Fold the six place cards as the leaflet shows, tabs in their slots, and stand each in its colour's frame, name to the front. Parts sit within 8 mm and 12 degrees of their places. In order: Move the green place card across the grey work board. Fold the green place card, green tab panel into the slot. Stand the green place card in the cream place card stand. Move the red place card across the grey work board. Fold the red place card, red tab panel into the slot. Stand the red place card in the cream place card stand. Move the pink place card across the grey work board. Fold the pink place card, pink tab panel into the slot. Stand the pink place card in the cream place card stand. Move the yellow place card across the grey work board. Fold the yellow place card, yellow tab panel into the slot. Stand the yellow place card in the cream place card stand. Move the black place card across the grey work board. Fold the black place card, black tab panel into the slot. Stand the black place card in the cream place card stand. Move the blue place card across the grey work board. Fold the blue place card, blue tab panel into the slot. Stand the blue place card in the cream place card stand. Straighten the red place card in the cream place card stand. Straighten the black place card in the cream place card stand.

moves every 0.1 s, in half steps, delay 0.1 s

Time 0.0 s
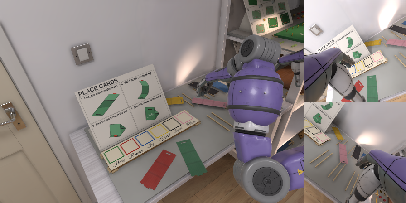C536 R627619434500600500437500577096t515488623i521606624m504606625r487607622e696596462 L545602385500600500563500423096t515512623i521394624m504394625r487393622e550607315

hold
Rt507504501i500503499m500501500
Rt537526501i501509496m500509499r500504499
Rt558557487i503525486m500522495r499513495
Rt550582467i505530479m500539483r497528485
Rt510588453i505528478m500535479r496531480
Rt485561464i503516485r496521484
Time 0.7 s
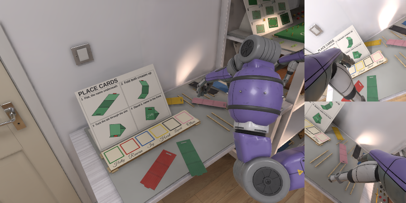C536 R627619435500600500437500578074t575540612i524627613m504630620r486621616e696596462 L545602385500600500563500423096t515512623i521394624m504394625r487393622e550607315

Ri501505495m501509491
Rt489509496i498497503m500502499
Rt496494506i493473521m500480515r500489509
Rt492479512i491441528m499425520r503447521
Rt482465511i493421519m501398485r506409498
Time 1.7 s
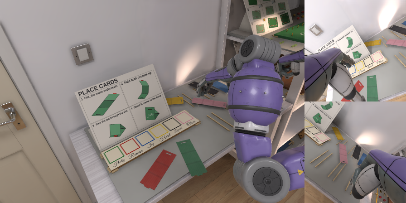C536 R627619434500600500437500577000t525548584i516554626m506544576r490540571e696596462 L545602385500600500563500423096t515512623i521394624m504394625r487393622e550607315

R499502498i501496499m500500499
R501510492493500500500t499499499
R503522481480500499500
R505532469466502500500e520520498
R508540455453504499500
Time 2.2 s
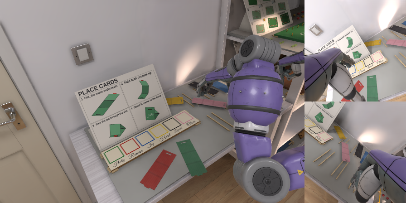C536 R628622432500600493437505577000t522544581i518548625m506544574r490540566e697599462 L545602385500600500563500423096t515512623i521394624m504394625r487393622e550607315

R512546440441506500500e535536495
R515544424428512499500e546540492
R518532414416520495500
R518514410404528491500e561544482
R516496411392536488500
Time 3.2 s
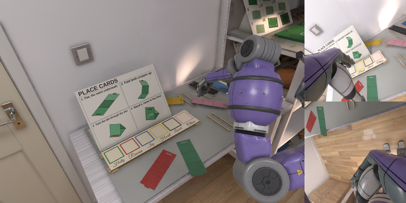C536 R630620394462489408477597499000t522544581i518548625m506544574r490540566e727618453 L545602385500600500563500423096t515512623i521394624m504394625r487393622e550607315

R469482592378576451500
R476512619383578447500
R488546633388578444500
R505578633395576444500
R526598621405574447500
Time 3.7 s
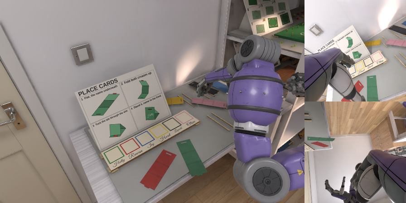C536 R622617423407463497481553418000t522544581i518548625m506544574r490540566e745616444 L545602385500600500563500423096t515512623i521394624m504394625r487393622e550607315

R543612607413570449500
R557614585425564452500
R563606563438556456500
R564596546448548461500
R559578532458540468500
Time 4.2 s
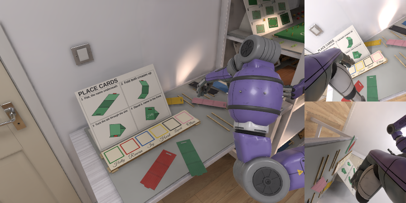C536 R633645450421523557443507418000t522544581i518548625m506544574r490540566e755607439 L545602385500600500563500423096t515512623i521394624m504394625r487393622e550607315

R550558519468532476500
R534536510481520484500
R518518505492510491500
hold
hold
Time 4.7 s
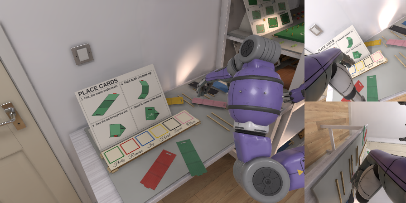C536 R646663457448557564422500437000t522544581i518548625m506544574r490540566e757603438 L545602385500600500563500423096t515512623i521394624m504394625r487393622e550607315

hold
B503501499
B512506495
B525513490
B537520484
B546524481
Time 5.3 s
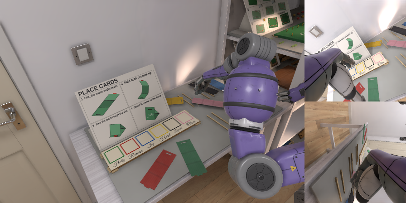C536 R644663459449557565421500439000t522544581i518548625m506544574r490540566e753603439 L542601389499600500562501422096t515512623i521394624m504394625r487393622e544607319

B550526479
B549526480
B545524481
B536519485
R502500499 B524512490
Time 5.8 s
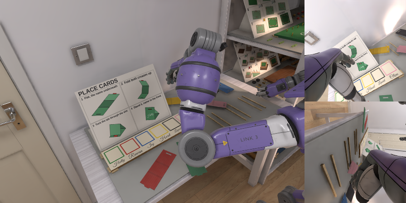C536 R625663474455557568417500445000t522544581i518548625m506544574r490540566e733603445 L518602411500600500556500417096t515512623i521394624m504394625r487393622e516607341

B510505496
hold
hold
hold
hold
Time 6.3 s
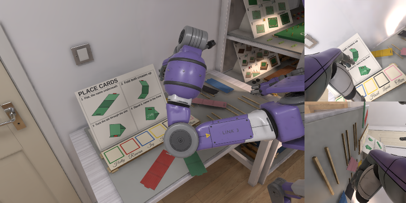C536 R622663477456557569416500446000t522544581i518548625m506544574r490540566e729603447 L513601416500600500555500416096t515512623i521394624m504394625r487393622e510607346

hold
hold
hold
L500502497500504500500
L503508493500508500500r500501500e499494474
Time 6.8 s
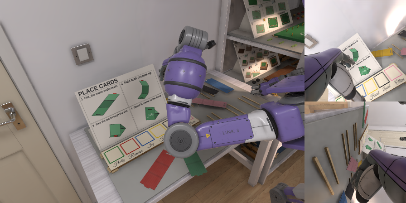C536 R622663477456557569416500446000t522544581i518548625m506544574r490540566e729603447 L513602417500600500555500416096t515512623i521394624m504394625r487393622e510607346

L507518483500516500500e502488443
L511524470500524500500t500499500e506486421
L512530465500530500500t500495501i500503501m500502500
L510532466500532500500t500499500i500501500r500501500
L512532468502532499500i500501500m500501500
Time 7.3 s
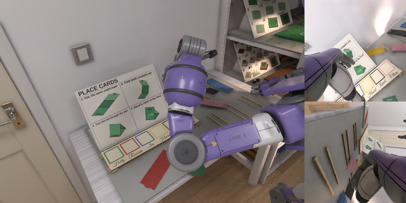C536 R621663477456557569416500446000t522544581i518548625m506544574r490540566e729603447 L515607411500600500539500408096t515510623i521395624m504394625r487394622e511605331

L515534465500534497500m500501500e525490427
L516532464499534498500
L513532466500532500500t500500501i500501500r500501500
L510534466500532500500
L511534463497532500500t500499501i500501501m500501500
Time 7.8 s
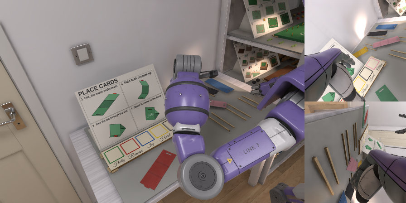C536 R622663477456557569416500446000t522544581i518548625m506544574r490540566e729603446 L519616402500600501508501400096t515511623i521396625m504396625r488395622e517608315

L511534463497532500500
L510534466499532498500t500498501m500501500r500501500
L511534463499534498500m500501500
L509532464498534501500r500501500
L510534466498534501500i500501500m500501500e521524485
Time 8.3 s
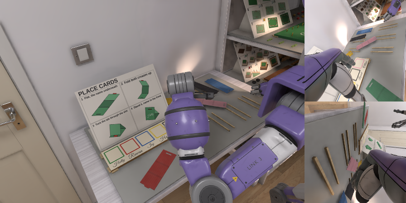C536 R621663477456557569416500446000t522544581i518548625m506544574r490540566e729603446 L522625392500600501477501403096t515508624i521397625m504397625r488397622e524624314

L512534465497534500500t500499500r500501500e521510474
L512532465497532500500m500501500e520502469
L514534464500532500500t500499500i500501500r500501500e522500468
L514534464500534500500m500501500e520498469
L511532463500534500500t500499500r500501500e517494471
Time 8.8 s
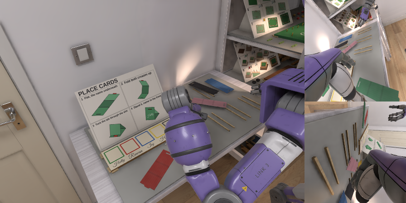C536 R621663477456557569416500446000t522544581i518548625m506544574r490540566e729603446 L525634382500600500449500414094t515507624i521399625m504398625r488398622e530628308

L510534466498532501500m500501500r500501500e515490473
L511540470497532500500t500499500i500502500m500503500r500502500e513488476
L510550479499534498500t500495501i500503500m500502500r500502500e511488480
L507562485500534500500t500498500i500502500m500502500r500502500e505482479
L504566488498532501500t500494501i500502501m500502501r500502500
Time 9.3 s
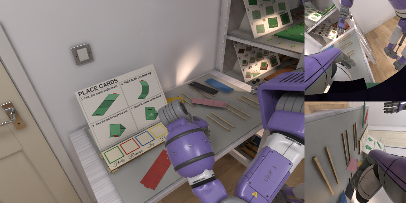C536 R622663477456557569416500446000t522544581i518548625m506544574r490540566e729603446 L528644374500600500424500435089t515505625i521402625m504401625r488400622e535626301

L501564492498532501500t500488501i500506501m500504500r500503500
L502564496500532500500t500499500i500501500m500501500
L502568499500534500500t500490501i500506501m500503500r500503500
L503564498500532500500t499505499i500498499
L503554498501528502500t500500499i500499500m500501500
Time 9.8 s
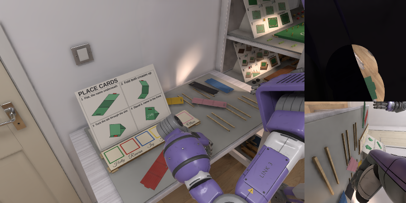C536 R622663477456557569416500446000t522544581i518548625m506544574r490540566e729603447 L529663372500600500408500461077t515497626i521406626m504404625r488404621e533624301

L503538498500518500500t500491500i500504500m500504500
L502522499500510500500t500502500i500499500m500501500
L500510500t500506499i500499499
hold
Lm500499500
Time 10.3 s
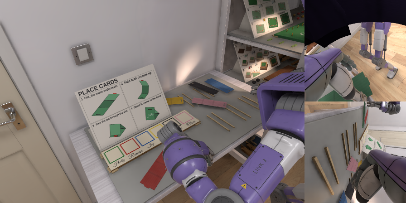C536 R621663477456557569416500446000t522544581i518548625m506544574r490540566e729603447 L529672372500600500403500476072t515494626i521407626m504407626r488405621e532625303

hold
L500500500
L500504500
L502508499t500499500i500501500r500501500
L500514497
L499522496t500498500r500501500
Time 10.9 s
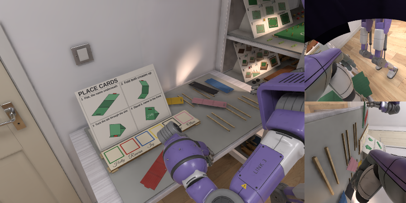C536 R621663477456557569416500446000t522544581i518548625m506544574r490540566e729603447 L529673372500600500403500476080t515501624i521406625m504406626r488405621e532625303

L499526496t500499500i500501500m500501500r500501500
L502524496
L500520497
L499516498
L500510500
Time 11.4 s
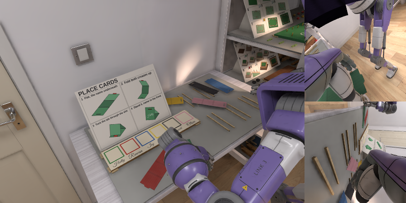C536 R621663477456557569416500446000t522544581i518548625m506544574r490540566e729603447 L529679371500600500403500476078t515499624i521407625m504407626r488406621e533627302

L500506500
hold
hold
Lt500494500i500506500m500505500r500505500
hold
Lt500494500i500505500m500505500r500505500
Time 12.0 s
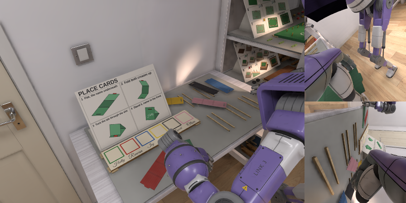C536 R621663477456557569416500446000t522544581i518548625m506544574r490540566e729603447 L529680370500600500403500476073t515497624i521410625m504409626r488409621e534627303

Lt500498500i500501500m500501500r500505500
Lt500494500i500503500m500501499
Lt500489500i500506500m500503499
Lr500504500
Lt500490500i500506500m500503500r500502500
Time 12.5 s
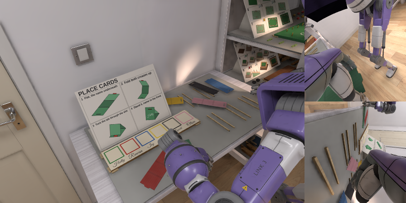C536 R622663477456557569416500446000t522544581i518548625m506544574r490540566e729603447 L529680370500600500403500476064t515493624i521415625m504413625r488414621e534627303

Lt500490500
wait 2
L500500500t500492500i500504500
L500498500m500501500
L500492500
L500486500t500493500
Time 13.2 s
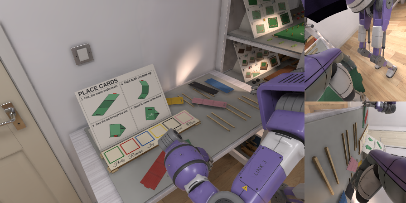C536 R621663477456557569416500446000t522544581i518548625m506544574r490540566e729603447 L529680370500600500403500476063t515492624i521415625m504414625r488414621e534627303

L500482497
L500480497i500503500
L500482500
L498484501
L498488501
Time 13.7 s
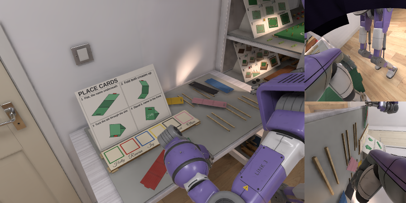C536 R622663477456557569416500446000t522544581i518548625m506544574r490540566e729603447 L529675370500600500403500476063t515493624i521415625m504414625r488414621e533626302

L501494502
hold
hold
hold
L501498502500498500500
L503492505500494500500
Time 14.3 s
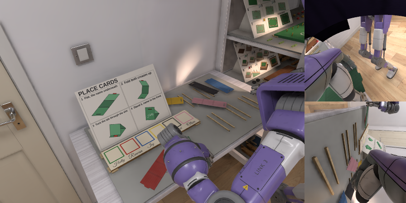C536 R621663477456557569416500446000t522544581i518548625m506544574r490540566e729603447 L529674370500600500403500476063t515493624i521415625m504414625r488414621e533625302

L508484514500486500500
L510478522500480500500
L514474527500476500500
L518474529502472499500
L522480531502472499500
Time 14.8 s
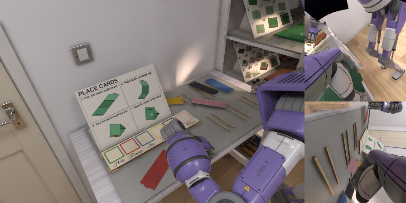C536 R621663477456557569416500446000t522544581i518548625m506544574r490540566e729603447 L532669375500600500407500462063t515493624i521415625m504414625r488414621e533626302

L527488535500472500500
L533492543500472500500
L534496549500472500500
L535500551502472499500
L535502551503472500500
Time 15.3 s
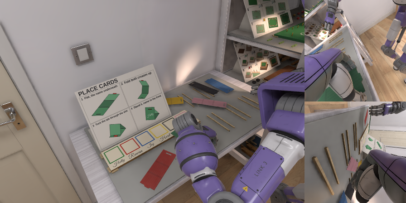C536 R622663477456557569416500446000t522544581i518548625m506544574r490540566e729603447 L540666387500600499422499437063t515492624i521415625m504414625r488414621e534628304

L537502550503472500500
L537500550502472499500
L537498550500472500500
L535496551500472500500
L536498548502472499500
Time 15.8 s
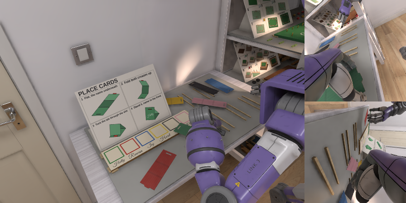C536 R621663477456557569416500446000t522544581i518548625m506544574r490540566e729603447 L550666400500600499442499419063t515492624i521415625m504414625r488414621e532633310

L536500545502472499500
L535500546503472500500
L533500548501472502500
L535498546500474500500
L536498548500472500500e530550564
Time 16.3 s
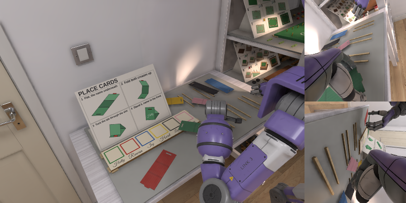C536 R622663477456557569416500446000t522544581i518548625m506544574r490540566e729603447 L560666413500600500465499406063t515492624i521415625m504414625r488414621e535644323

L534500549502472499500
L533502550502472499500
L532502549500474500500
L533500550501472502500
L534500549501472502500
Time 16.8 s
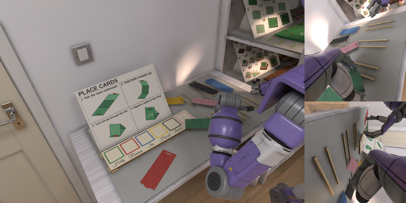C536 R621663477456557569416500446000t522544581i518548625m506544574r490540566e729603447 L569666427500600500491500400063t515492624i521415625m504414625r488414621e544656341

L534500549500472500500
L534502549500472500500
L535502551500472500500
L536500548501474502500
L536498545501474502500e534500559
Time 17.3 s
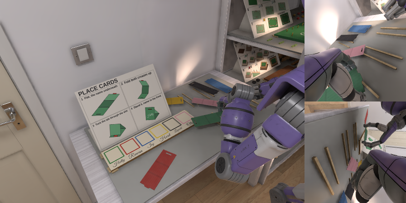C536 R621663477456557569416500446000t522544581i518548625m506544574r490540566e729603447 L578666440500600500518500402063t515492624i521415625m504414625r488414621e556661359

L535500544500474500500e512488560
L536504545500474500500e503482561
L537510543500478500500
L538516537500482500500
L538520534500484500500
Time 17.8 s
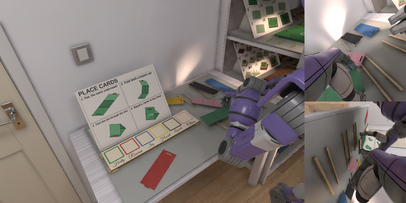C536 R621663477456557569416500446000t522544581i518548625m506544574r490540566e729603447 L588668452500600499540500408063t515492624i521415625m504414625r488414621e562659375

L537520533500484500500
L534518532500484500500e532494529
L532516529500486500500e518488529
L522510521502492499500
L511506512502496499500e498492514
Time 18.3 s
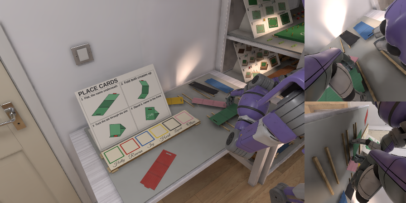C536 R622663477456557569416500446000t522544581i518548625m506544574r490540566e729603447 L598673461500600499552499415063t515492624i521415625m504414625r488414621e572658383

hold
hold
hold
L500502497
L500506497
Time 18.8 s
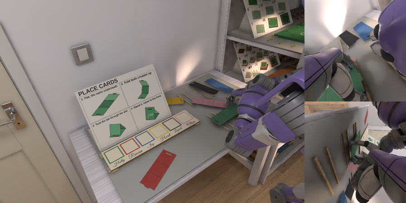C536 R621663477456557569416500446000t522544581i518548625m506544574r490540566e729603447 L599673462500600500553500415063t515492624i521415625m504414625r488414621e572657385

L501510494
L501514492
L503514491
L503512493
L500508497
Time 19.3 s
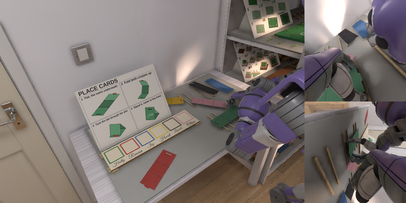C536 R621663477456557569416500446000t522544581i518548625m506544574r490540566e729603447 L599676460500600500553500415063t515492624i521415625m504414625r488414621e572658383

L499506498
hold
L499506498497500500500t499494500
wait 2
Lt500497500i500502500m500501500r500501500
Lt501500500i500501500m500501500r500501500
Lt500501500i500499500m500499500r500499500
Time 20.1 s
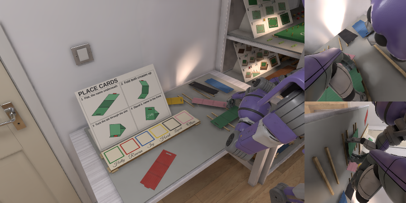C536 R622663477456557569416500446000t522544581i518548625m506544574r490540566e729603447 L599676460500600500553500415063t515492624i521415625m504414625r488414621e572659382

Lt500501500i500498500m500498500r500498500
Lt500502500i500497500m500497500r500497500
Lt500503500i500496500m500496500r500496500
Lt500505500i500491500m500495500r500494500
Li500490500
